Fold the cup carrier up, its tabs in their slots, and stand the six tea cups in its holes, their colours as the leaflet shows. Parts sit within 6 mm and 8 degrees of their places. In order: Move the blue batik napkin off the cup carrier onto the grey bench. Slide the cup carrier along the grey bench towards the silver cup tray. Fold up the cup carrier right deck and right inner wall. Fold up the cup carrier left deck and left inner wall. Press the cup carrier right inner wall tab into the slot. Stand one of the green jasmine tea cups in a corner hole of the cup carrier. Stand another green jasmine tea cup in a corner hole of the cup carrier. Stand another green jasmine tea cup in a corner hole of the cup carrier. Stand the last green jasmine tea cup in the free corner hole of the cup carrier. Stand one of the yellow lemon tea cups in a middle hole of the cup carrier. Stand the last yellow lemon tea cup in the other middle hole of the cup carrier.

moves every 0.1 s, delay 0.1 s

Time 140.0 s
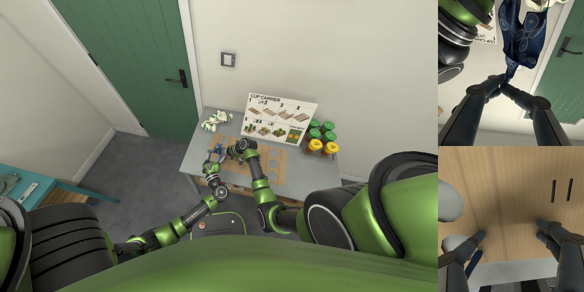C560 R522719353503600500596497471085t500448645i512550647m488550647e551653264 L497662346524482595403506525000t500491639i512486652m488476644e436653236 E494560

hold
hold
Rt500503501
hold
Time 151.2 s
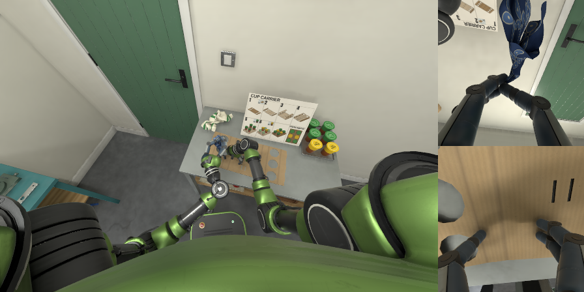C560 R522719354503600500596498471084t500448646i512549646m488549646e551653265 L498639347524481595403506525000t500488637i512491650m488476644e435653235 E494560

L500507500498500501500i500524486
Li500518490
R501501501500500500500 L501499501500500500500i500518490
Rm500493501 Lt500495495i500514490
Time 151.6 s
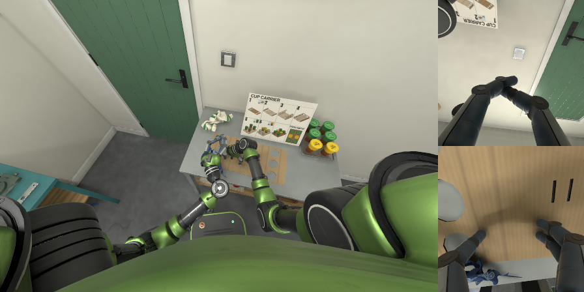C560 R522719354503600500596497471084t500449645i512550646m488549647e552653265 L497640347524482595403506525000t500487637i512502645m488476644e435653235 E494560

hold
Rm500493501
Lt500495496i500513492
Rt500506500
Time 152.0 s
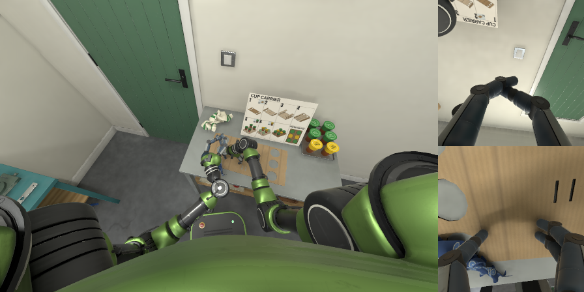C560 R522719354502600500596498471080t500452646i512550646m488548647e551653264 L497639346524482595403506525000t500487636i512503643m488476644e434653234 E494560

R501502498t500505500m500496500
hold
Rt500504500m500497500 Lt500518510i500493504m500501503
Rt500503500
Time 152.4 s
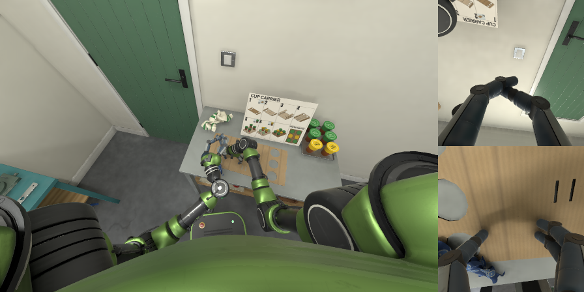C560 R522719354503600500596498471079t500453646i512550646m488547647e551653264 L497639346524482595403506525000t500488636i512503643m488476644e434653234 E494560

Rt500502499m500498499 Lm500502502
Rm500499499 Li500493503m500505500
Rt500501499 Lm500506500
Rt500501500m500501500 Lm500506500
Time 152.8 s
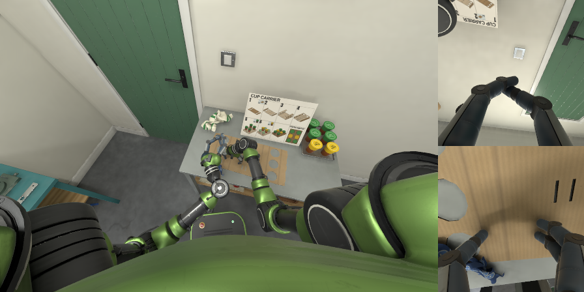C560 R522719354503600500596498471079t500452645i512550646m488547647e551653264 L497639346524482595403506525000t500492639i512503644m488478647e434653234 E494560

Rt500500501 Lm500505500
Lm500506500
Rt500499500m500502500 Lm500506500
Rm500502500 Lm500506500
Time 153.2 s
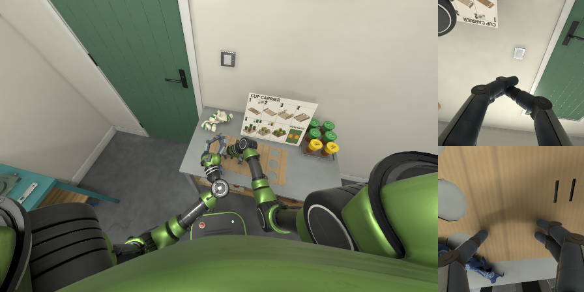C560 R522719354502600500596498471080t500452646i512550646m488548647e551653264 L497639346524482595403506525000t500492639i512503644m488484647e434653234 E494560

Rt500498500 Lm500507500
Rt500498500m500503500 Lm500507499
Rt500497500 Lm500508499
Rm500503500 Lt500507504i500496501m500507497
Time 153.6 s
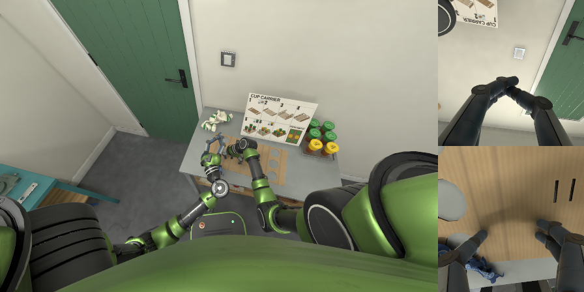C560 R522719354502600500596498471081t500451645i512550646m488549646e551653264 L497639346524482595403506525000t500494639i512504644m488490648e434653234 E494560

Rt500496500 Lt500503502i500499500m500510495
Lt500500501i500501498m500512494
Rt500496500 Lt500497498i500504497m500514493
Rt500496500 Lt500496497i500506496m500515493
Lt500495497i500507496m500516493
Lt500492495i500510494m500518491
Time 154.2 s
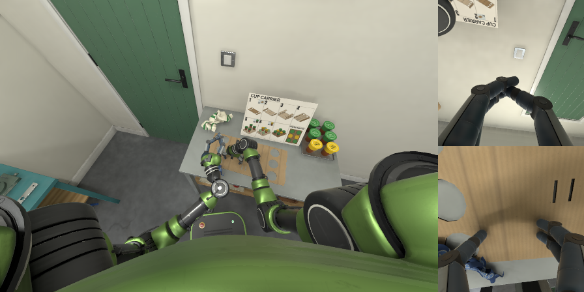C560 R522719354502600500596498471083t500450646i512550646m488551646e551653264 L497639346524482595403506525000t500492638i512504643m488493646e434653234 E494560

Rt500496500 Lt500491495m500518491
Lt500493496i500508495m500516492
Rt500496500 Lt500494497m500515493
Lt500495498i500507496m500514493
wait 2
Rm500500501 Lt500497499i500505497m500512495
Lt500498499
Li500504497m500511495
Lt500499500i500504498m500511495
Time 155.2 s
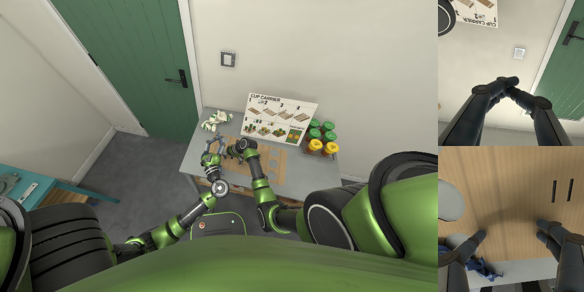C560 R522719354503600500596498471084t500449646i512550646m488550647e551653264 L497639346524482595403506525000t500492638i512504643m488493646e434653234 E494560

Rt500496499 Lt500497499i500505497m500512494
hold
Rm500500499 Lt500498499i500504497
Lm500511495
Li500505497
Rt500498500 Lt500496498i500507496m500514494
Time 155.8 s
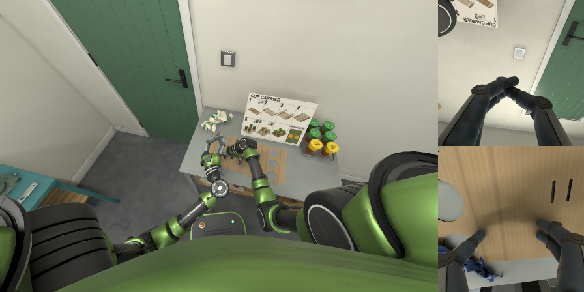C560 R522719354503600500596498471085t500447645i512550646m488550646e551653264 L497639346524482595403506525000t500492638i512504643m488494646e434653234 E494560

Lt500495498m500514493
Lt500496498
Rt500499500 Lt500497499i500505497m500512494
Lt500498499i500504497m500511494
Rt500500501m500500501 Li500505497
Lt500497499m500512495
Lt500494497i500508495m500515493
hold
Lt500497499i500505497m500512494
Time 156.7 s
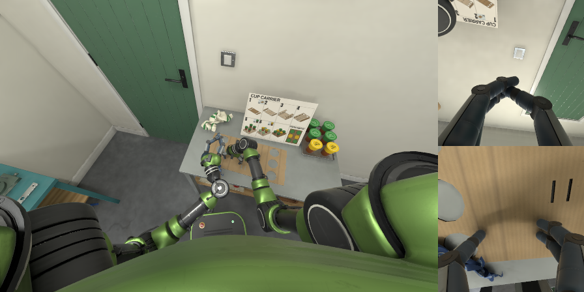C560 R522719354503600500596498471085t500448646i512550646m488550647e551653264 L497639346524482595403506525000t500492638i512504643m488494646e434653234 E494560

Rt500501500 Lt500498499
hold
hold
Lt500496498i500507496m500513494
Lt500495497m500514493
Rt500501500
Lt500496498
Rm500500499
hold
Rt500502500
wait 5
Rt500502500
hold
hold
Rm500500501
Rt500503501
hold
hold
hold
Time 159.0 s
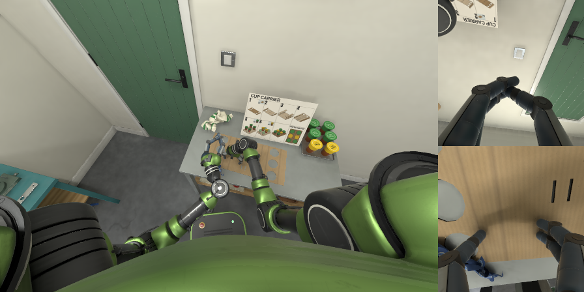C560 R522719354502600500596498471085t500449645i512550646m488550647e551653264 L497639346524482595403506525000t500492638i512504643m488494646e434653234 E494560

hold
Rt500503500
hold
hold
Rm500499500
hold
hold
hold
Rt500503500
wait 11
Rt500504500m500498499
hold
Rm500498500
Rm500501500
hold
Rt500502501m500502501
hold
hold
Rt500501500
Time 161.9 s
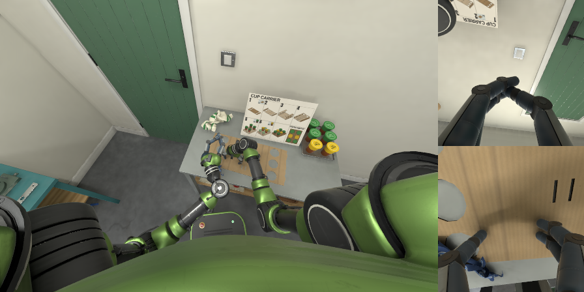C560 R522719354502600500596498471082t500450646i512550646m488549647e551653264 L497639346524482595403506525000t500492638i512504643m488494646e434653234 E494560

Rt500501500m500502500
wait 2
Rt500500501
Rt500500501m500502500
Rt500499500
Rm500500499
Rm500499500
hold
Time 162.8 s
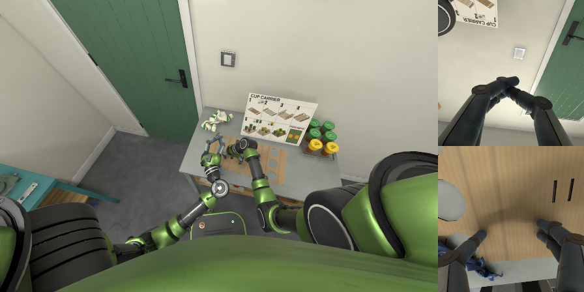C560 R522719354502600500596498471084t500449646i512550646m488551646e551653264 L497639346524482595403506525000t500492638i512504643m488494646e434653234 E494560

hold
L499501499497501493500t500503501i500500499m500507496
R500502498 L499503499493503483500t500524507i500479503m500488500
R500503498m500499500 L498505499488505473500t500544508i500466504m500475501
L497507499485506467500i500459505m500468502
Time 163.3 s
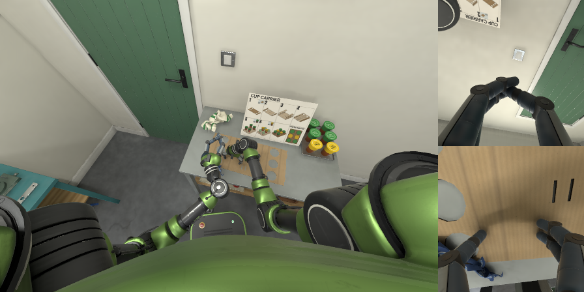C560 R522719354502600500596498471084t500450646i512550646m488551647e551653264 L497640346524484596407523527000t500501639i512502641m488486646e434653234 E494560

R501504498 L497507498484506464500i500461506m500474501
L497508498483506463500t500518500i500479500
R501505498t500499499 L498509498483506463500
L498510498483506463500
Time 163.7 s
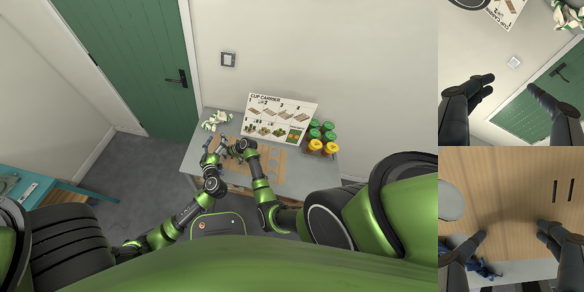C560 R522719354502600501596498471084t500449645i512550646m488551646e551653264 L496643346525492596428565524061t500539646i512462647m488461647e432652231 E494560

R500505498t500499500m500498501 L499510498482503463500i500498500
L499511498481500463500
L499512498480498464500
R501505498t500498501 L499513498479498464500
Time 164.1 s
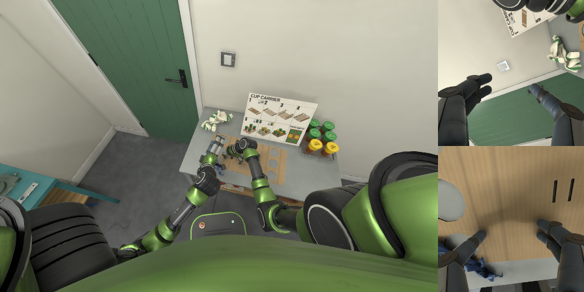C560 R522719354503600500596498471084t500450645i512550646m488551646e551653265 L496647346525502597465593508064t500541645i512460646m488460647e432652229 E494560

L499515498479497464500
L500515497479497464500
L500516497479497464500
L501516497479496465500
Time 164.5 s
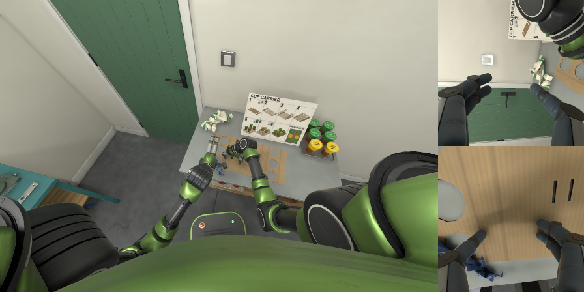C560 R522719354502600500596498471084t500449646i512550646m488550647e551653265 L495652345525513596502599486064t500541645i512460646m488460647e433652228 E494560

L501517497479493466500
Rt500498500 L502517497478489468500
Rm500497500 L502518497476486469500
L502518498476485470500
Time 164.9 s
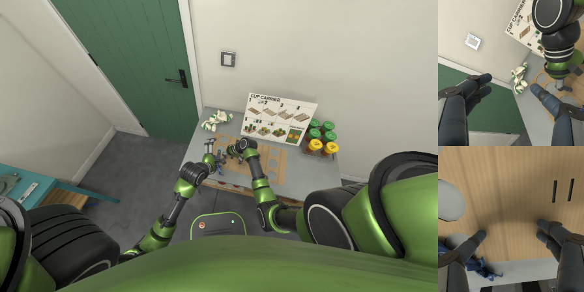C560 R522719354502600500596498471084t500449646i512550646m488550646e551653265 L496658344524527593543583465064t500541645i512460646m488460647e434652226 E494560

L503519498476485470500
Rt500498500m500497501 L503520498476485470500
L503521498475485470500
L503521498476485470500
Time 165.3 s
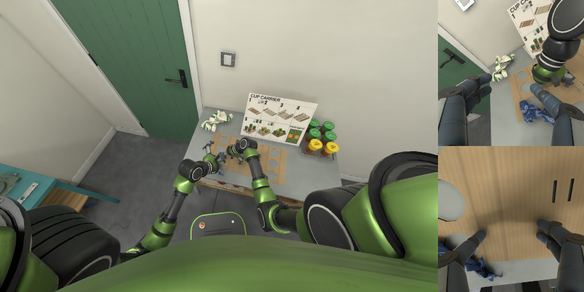C560 R522719354502600500596498471084t500449645i512550646m488550646e551653265 L497666343520546586575550456064t500541645i512460646m488460647e436652227 E494560

L504523499475482473500
L505525499474479478500
L506527499473476482500
L506528499473475484500
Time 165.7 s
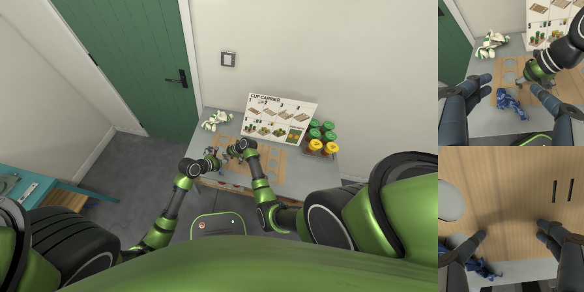C560 R522719354502600500596498471084t500449645i512550646m488550646e551653265 L498676343518567572595507469064t500541645i512460646m488460647e438653230 E494560

Rm500497501 L506529500472474484500
L506529501472474484500
L508536500472473486500
L509544500472473489500
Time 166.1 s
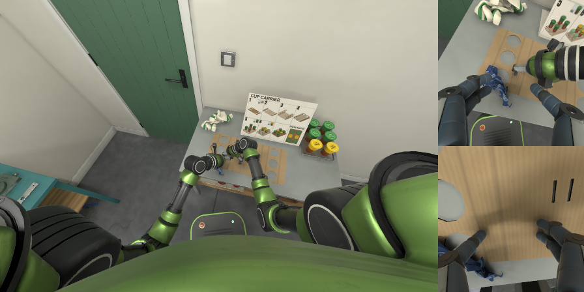C560 R522719354502600500596498471084t500449645i512550646m488550647e551653265 L500685342513583554599486497064t500541645i512460646m488460647e440653234 E494560

L510549500474475493500
L509548500477478496500
L507536500484484498500
Rt500497501 L504520500491491499500
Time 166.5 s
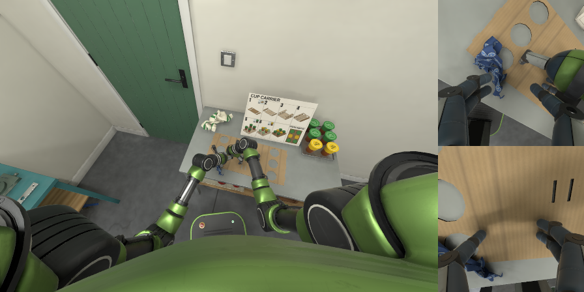C560 R522719354503600500596498471084t500449645i512550646m488550647e551653264 L503703342508596528593483533064t500541645i512460646m488460647e444653243 E494560

L501507499
hold
hold
hold
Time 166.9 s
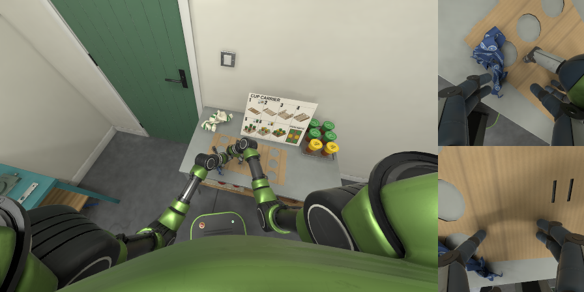C560 R522719354502600501596498471084t500449646i512550646m488550647e551653264 L504705342507597525592483537064t500541645i512460646m488460647e444653244 E494560

hold
hold
Rt500497499 L499500500
hold
hold
Rt500498500
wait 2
L498508501496500504500
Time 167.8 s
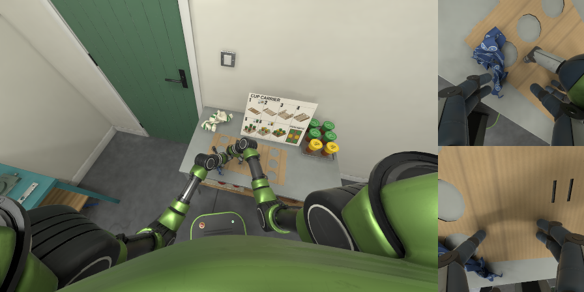C560 R522719354503600500596498471084t500449645i512550646m488550647e551653265 L503705342507596525592483536064t500541645i512460646m488460647e444653244 E494560

L496517503492501509500
Rm500498500 L496524504490501511500
L496526503491500509500
L497527501494500506500
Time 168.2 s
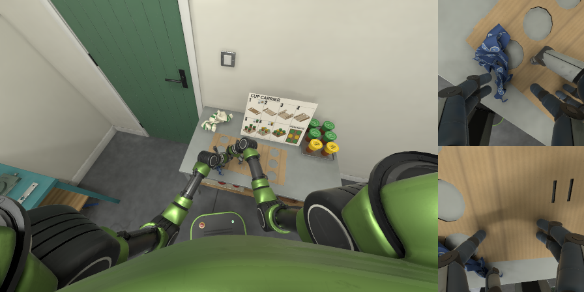C560 R522719354502600500596498471084t500449645i512550646m488550646e551653264 L502712343498599516593497537064t500541645i512460646m488460647e448653251 E494560

L498525500
L499517500
hold
L500502500
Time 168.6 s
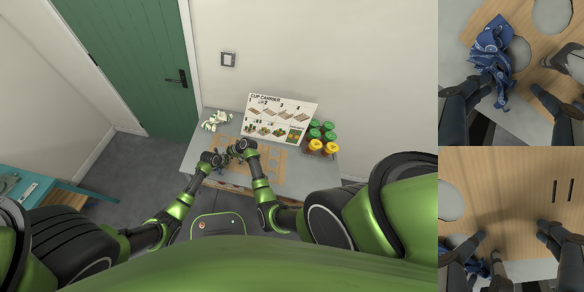C560 R522719354502600500596498471084t500449645i512550646m488550646e551653264 L502719343495599513593500537064t500541645i512460646m488460647e449653253 E494560

hold
hold
hold
Rm500498501 Lt500495500i500505500m500505500
